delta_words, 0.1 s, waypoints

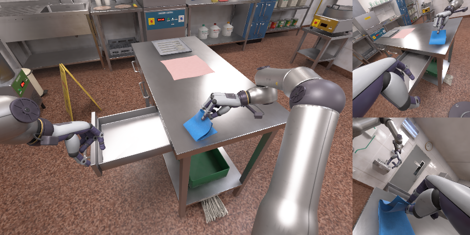R 118 485 515, -61 79 -3, -79 -61 0, 0, tips 16 40 138, 23 54 138, 5 34 91, -11 28 70. L -254 441 305, 21 97 -12, -26 -7 -96, 24, tips 16 -20 137, 25 -83 138, 6 -36 98, -11 -31 88. Camera 1449, 0 69 73, 100 0 0

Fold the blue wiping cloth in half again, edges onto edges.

R left 1 tipright 1t502521493i498483492m500498496r500500500 L right 0 close 1t499500500i500500500m500500500r500500500
